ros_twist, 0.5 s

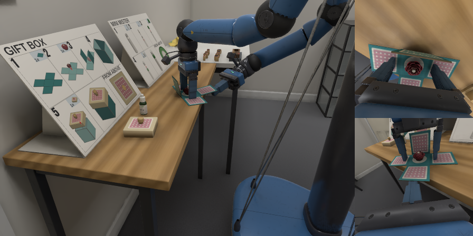R 361 -93 -3, 65 66 -38, 71 -70 0, 0. L 458 -35 14, -1 0 -100, 50 -86 0, 94. Base. Camera 276 847 354, 22 -86 -45, -97 -24 -2

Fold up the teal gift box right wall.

right_twist: {linear: {x: 0.012, y: 0.005, z: 0.043}, angular: {x: 0.00, y: 0.00, z: 0.00}}
right_gripper: {position: 0.000}
left_twist: {linear: {x: 0.000, y: -0.001, z: 0.000}, angular: {x: 0.00, y: 0.00, z: 0.00}}
left_gripper: {position: 0.094}
cmd_vel: {linear: {x: 0.000, y: 0.000}, angular: {z: 0.000}}
